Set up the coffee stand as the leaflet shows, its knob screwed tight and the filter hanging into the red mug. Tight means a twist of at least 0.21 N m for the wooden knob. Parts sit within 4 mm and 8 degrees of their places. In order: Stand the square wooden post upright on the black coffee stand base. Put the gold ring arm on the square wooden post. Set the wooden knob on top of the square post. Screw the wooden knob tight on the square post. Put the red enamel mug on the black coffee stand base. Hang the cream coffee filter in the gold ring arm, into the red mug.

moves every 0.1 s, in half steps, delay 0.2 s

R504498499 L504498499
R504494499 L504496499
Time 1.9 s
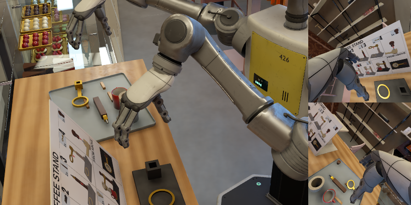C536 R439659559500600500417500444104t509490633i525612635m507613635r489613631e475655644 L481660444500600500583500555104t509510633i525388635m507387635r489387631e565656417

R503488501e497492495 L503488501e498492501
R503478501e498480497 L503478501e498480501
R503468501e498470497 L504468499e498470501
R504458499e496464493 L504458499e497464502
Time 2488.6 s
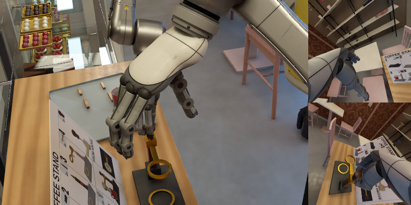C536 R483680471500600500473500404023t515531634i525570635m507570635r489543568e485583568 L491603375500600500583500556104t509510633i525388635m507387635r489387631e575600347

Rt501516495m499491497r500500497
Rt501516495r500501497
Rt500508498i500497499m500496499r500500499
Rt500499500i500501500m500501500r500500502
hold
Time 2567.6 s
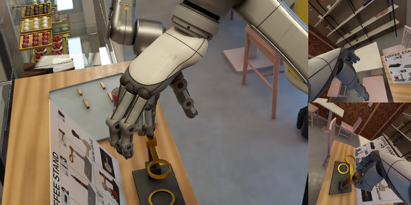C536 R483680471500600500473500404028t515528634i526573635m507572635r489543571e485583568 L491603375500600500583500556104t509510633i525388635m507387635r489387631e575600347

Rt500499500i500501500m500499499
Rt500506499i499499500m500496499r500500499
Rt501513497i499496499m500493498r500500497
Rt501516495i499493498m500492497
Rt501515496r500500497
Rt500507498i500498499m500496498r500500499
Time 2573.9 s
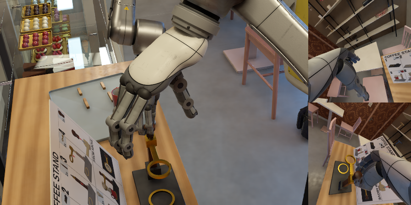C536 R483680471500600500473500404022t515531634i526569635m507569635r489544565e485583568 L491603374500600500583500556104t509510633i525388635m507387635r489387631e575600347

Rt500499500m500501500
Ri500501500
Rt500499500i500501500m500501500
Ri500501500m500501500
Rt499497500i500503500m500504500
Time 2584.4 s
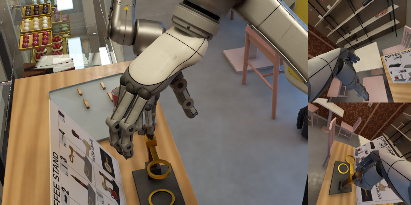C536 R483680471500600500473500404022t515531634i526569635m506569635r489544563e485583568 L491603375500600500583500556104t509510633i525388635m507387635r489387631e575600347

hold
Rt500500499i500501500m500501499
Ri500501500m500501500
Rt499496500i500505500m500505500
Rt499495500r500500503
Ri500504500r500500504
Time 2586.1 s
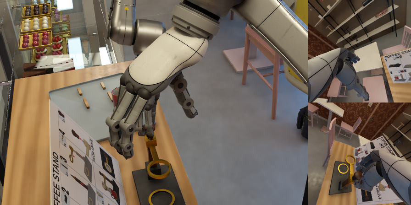C536 R483680471500600500473500404028t515528634i526572635m507572635r489543571e485583568 L491603374500600500583500556104t509510633i525388635m507387635r489387631e575600347

Ri499500500
Rt500508498i499497499m500496498r500501498
Rt501514496i499494498m499493497r500500497
Rt501516496i499493498m499492497r500500497
Rt501517496i499492498m499491497r500500497
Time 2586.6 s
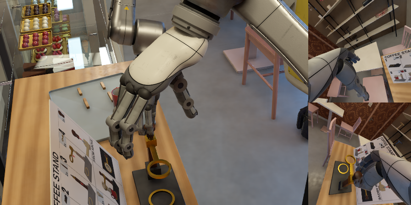C536 R483680471500600500473500404023t515530634i525569635m507570635r489544569e485583568 L491603374500600500583500556104t509510633i525388635m507387635r489387631e575600347

Rt500508498i499496499m500496499r500500499
Rt500499500i500501500m501501500r500500502
Rt500499500
Rt500499500i500501500m500501500
Rt500499500i500501500m500501500
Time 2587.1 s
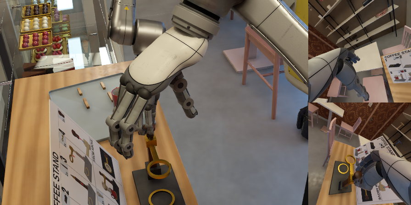C536 R483680471500600500473500404024t515530634i525569635m507570635r489543568e485583568 L491603375500600500583500556104t509510633i525388635m507387635r489387631e575600347

Rt500499500i500502500m500502500
Rt499496500i500503500m500504500
Rt500497500i500503500
Ri500503500m500503500
Ri500503500m500502500r500500501
hold
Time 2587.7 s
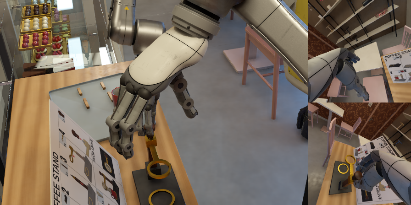C536 R483680471500600500473500404033t514526634i525574635m507575635r489543569e485583568 L491603374500600500583500556104t509510633i525388635m507387635r489387631e575600347

Rr500500502
Rt500499500
hold
Rt500503500i500498500m500497500
Ri500496500m500495500
Rt501504500
Rt500503500i500496500m500495500
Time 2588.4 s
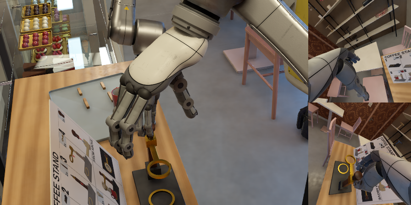C536 R483680471500600500473500404033t515526634i525575635m507575635r489543571e485583568 L491603374500600500583500556104t509510633i525388635m507387635r489387631e575600347

Rt500503500i500496500
Rt500499500i500499500m500500501
Rt500505499i500499500m500498499r500500499
Rt501512497i499496499m500494497r500500497
Rt501517495i499494498m500492496
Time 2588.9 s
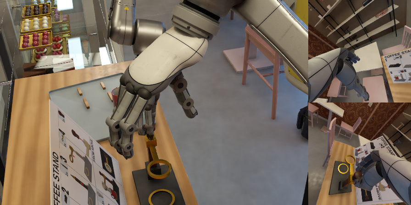C536 R483680471500600500473500404026t515529634i525571635m507571636r489543571e485583568 L491603374500600500583500556104t509510633i525388635m507387635r489387631e575600347

Rt501515496i499494498r500500497
Rt501516496i499493498m499491497r500500497
Rt501515496r500500497
Rt501515496m499492497r500500497
Rt501515496r500501497
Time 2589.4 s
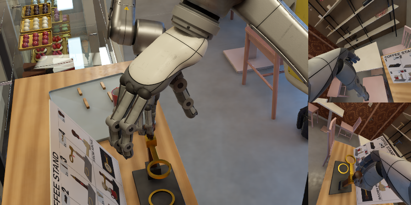C536 R483680471500600500473500404022t515531634i525569635m506569635r489544566e485583568 L491603375500600500583500556104t509510633i525388635m507387635r489387631e575600347

Rt501515496r500501497
Rt500507498i500497499m500496499r500500499
Rt500500499i500499500m501500500r500499502
Rt500499500i500501500m500501500
hold
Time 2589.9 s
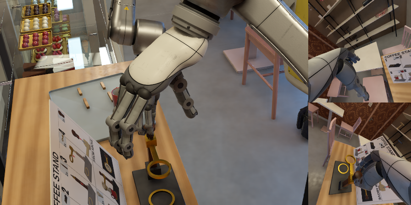C536 R483680471500600500473500404023t515531634i525569635m506569635r489544563e485583568 L491603375500600500583500556104t509510633i525388635m507387635r489387631e575600347

Rt500500501i500502500m500501500
Rt500499500m500502500
Rt500497500i500504500m500504500
Ri500503500
Rm500504500r500500501
Rt500499500i500502500r500500503
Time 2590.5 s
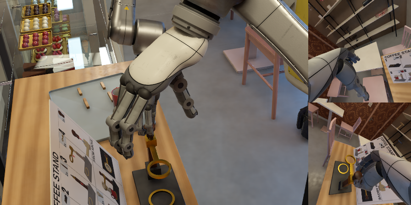C536 R483680471500600500473500404030t515527634i525573635m506573635r489543565e485583568 L491603374500600500583500556104t509510633i525388635m507387635r489387631e575600347

Rt500499500r500500504
Rr500500504
hold
Ri500501500r500500502
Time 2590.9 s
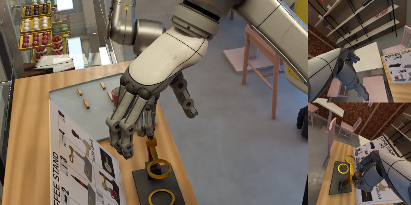C536 R483680471500600500473500404034t515526634i525576635m506576635r489543569e485583568 L491603374500600500583500556104t509510633i525388635m507387635r489387631e575600347

Rt500503500i500498500m500497500
Rt501504500i500497500m500496500
Rm500496500
Rt500503500i500497500m500496500
Rt500503500i500497500m500496500
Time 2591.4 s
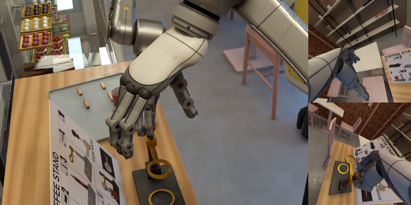C536 R483680471500600500473500404029t515528634i525574635m506573635r489543571e485583568 L491603374500600500583500556104t509510633i525388635m507387635r489387631e575600347

Rt500498500i500497500
Rt500499500i500501500m501500500
Rt501508498i500498499m500497498r500500499
Rt501514497i499496499m500494498r500500497
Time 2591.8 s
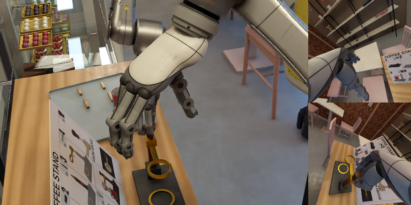C536 R483680471500600500473500404027t515528634i525571635m507570635r489543571e485583568 L491603374500600500583500556104t509510633i525388635m507387635r489387631e575600347

Rt501510498i500497500m500495499
Rt500510498i499497500m500495499r500500497
Rt500512497i499496499m500494497r500500497
Rt501514496i499494498m500492497r500500497
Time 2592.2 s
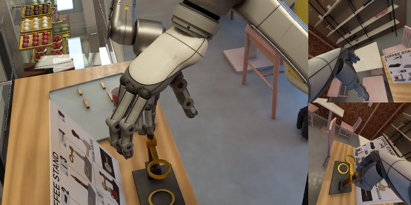C536 R483680471500600500473500404023t515531634i525570635m507570635r489543569e485583568 L491603375500600500583500556104t509510633i525388635m507387635r489387631e575600347

Rt501514496r500501497
Rt501516496i500494498m499492497r500501497
Rt500508498i500497499m500496498r500500499
Rt500499500i499500500m500501500r500499502
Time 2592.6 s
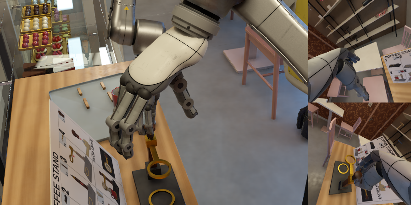C536 R483680471500600500473500404022t515531634i526569634m507569635r489544564e485583568 L491603375500600500583500556104t509510633i525388635m507387635r489387631e575600347

Ri499501500
Rt500499500m500501500
Ri500501500m500501500
Rt500499500i500502500m500501500
Rt499497500i500504500m500504500
Rt499496500i500503500m500503500
Rt500498500m500504500r500500501
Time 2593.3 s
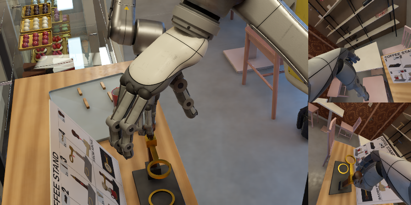C536 R483680471500600500473500404027t515528634i525572635m507572635r489543566e485583568 L491603374500600500583500556104t509510633i525388635m507387635r489387631e575600347

Rt500499500i501501500r500500503
Ri501502500r500500504
Rt500499500m500501500
Rr500500502
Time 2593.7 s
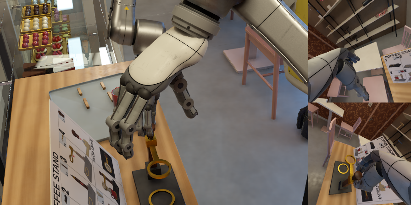C536 R483680471500600500473500404033t514526634i525574635m507576635r489543567e485583568 L491603374500600500583500556104t509510633i525388635m507387635r489387631e575600347

hold
Rt500503500i500499500m500497500r500500501
Rt501504500i500497500m500495500
hold
Rt500503500i500497500m500495500
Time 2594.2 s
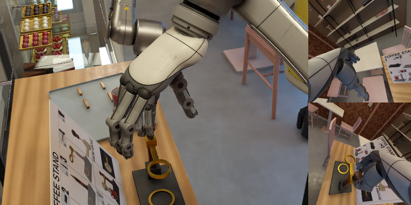C536 R483680471500600500473500404031t515527634i526575635m507574635r489543571e485583568 L491603374500600500583500556104t509510633i525388635m507387635r489387631e575600347

Rt500503500i500497500
hold
Rt500498500i500497501m500501500
Ri500497501
Rt501508498i499499499m500495498r500500499
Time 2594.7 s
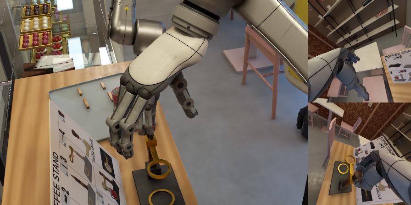C536 R483680471500600500473500404026t515529634i526571635m507571635r489543571e485583568 L491603375500600500583500556104t509510633i525388635m507387635r489387631e575600347

Rt502518496i499495498m499491497r500500497
Rt502519495i499495498m499491497
Rt500508499i500497500m500496499r500500499
Rt500497500i500500501m501501500r500500502
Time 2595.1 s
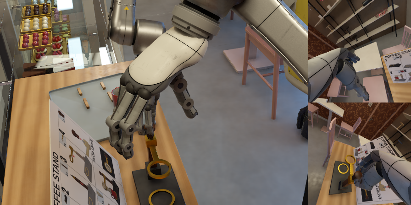C536 R483680471500600500473500404022t515531634i525570635m506569635r489543569e485583568 L491603375500600500583500556104t509510633i525388635m507387635r489387631e575600347

Rm501501500
Rt500497500i500501500m500502500
Rt500498500i500501500m500502500
Rt500498500i500502500m500502500
Rt499497500i500504500m500504500
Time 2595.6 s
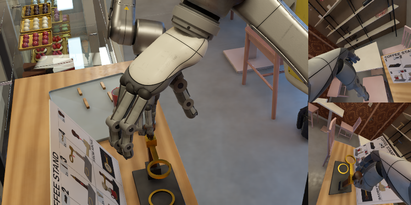C536 R483680471500600500473500404028t515528634i526571636m507572635r489543571e485583568 L491603374500600500583500556104t509510633i525388635m507387635r489387631e575600347

Ri500505500m500504500
Rt500499500
Rr500500501
Ri500501500
hold
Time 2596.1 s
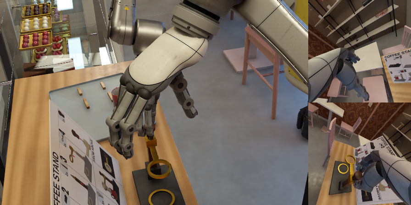C536 R483680471500600500473500404035t514525634i526576636m507576635r489543571e485583568 L491603374500600500583500556104t509510633i525388635m507387635r489387631e575600347

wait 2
Rt500502501i500496500m500497500
Rt501504501i500494500m500495500
Ri500494500
Rt501506500i500495500m500495500
Rt500505499m500498500r500500499
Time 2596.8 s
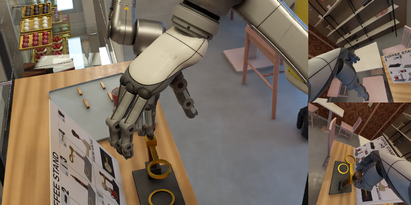C536 R483680471500600500473500404027t515528635i526571636m507572635r489543572e485583568 L491603374500600500583500556104t509510633i525388635m507387635r489387631e575600347

Rt501512497i499495498m500496498r500501497
Rt502519494i499491497m499492497r500500497
Rt501517495i499492497m499493497r500500497
Rt501516496i499491498m499492498r500500497
Rt501515496m500493498r500500497
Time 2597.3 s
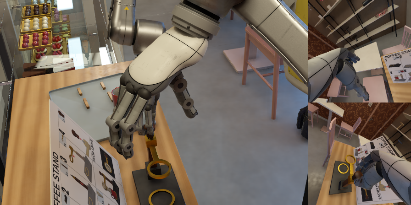C536 R483680471500600500473500404022t515532634i526569635m507570635r489544569e485583568 L491603375500600500583500556104t509510633i525388635m507387635r489387631e575600347

Rt501515496r500500497
Rt501514496i498493498m500495498r500501497
Rt500512497i499494498m500496498r500501497
Rt500506498i499497499m500498499r500500499
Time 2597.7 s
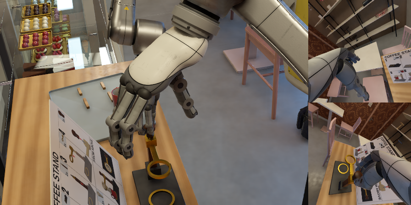C536 R483680471500600500473500404022t515531634i526569636m506569635r489544565e485583568 L491603374500600500583500556104t509510633i525388635m507387635r489387631e575600347

Rt500501500i501500500m500499500r500499502
Rt500499500m500501500
Ri500501500
Rt500500499m500501500
Rt500499500i500502500m500501500
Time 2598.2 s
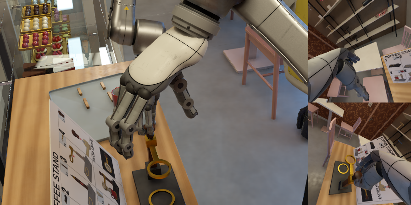C536 R483680471500600500473500404026t515529634i526570636m506571635r489544565e485583568 L491603374500600500583500556104t509510633i525388635m507387635r489387631e575600347

Rt499496500i500505500m500505500
Rt499494500i500506500m500506500r500500503
Rt499497500m500504500r500500504
Rr500500504
Rr500500503
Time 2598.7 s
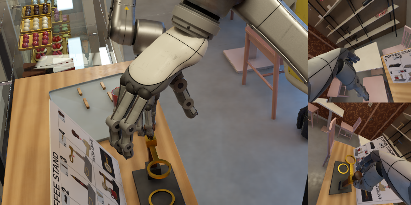C536 R483680471500600500473500404035t514524634i526575636m506576635r489543567e485583568 L491603374500600500583500556104t509510633i525388635m507387635r489387631e575600347

hold
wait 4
Rt501504500i499496500m500497500
Rt501506500i499494500m500495500
Ri500494500
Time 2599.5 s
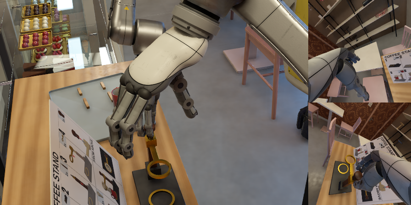C536 R483680471500600500473500404035t514525634i526576636m506576635r489543571e485583568 L491603374500600500583500556104t509510633i525388635m507387635r489387631e575600347

Rt501505500i500495500m500495500
Rt500503499i500499499m500500499
Rt501511497i499495498m500496498r500500498
Rt502519494i499491497m500493497r500500497
Rt502522493i499490497m500491497
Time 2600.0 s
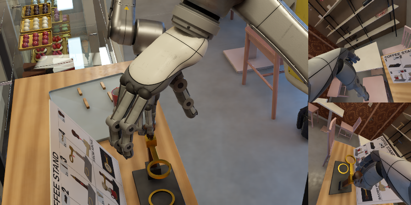C536 R483680471500600500473500404025t515530634i526570635m506571635r489543571e485583568 L491603375500600500583500556104t509510633i525388635m507387635r489387631e575600347

Rt502521493i499490497r500500497
Rt502522493i498488497m500490497r500500497
Rt502522493r500500497
Rt502522493r500501497
Rt501521494i498490497m499492497r500501497
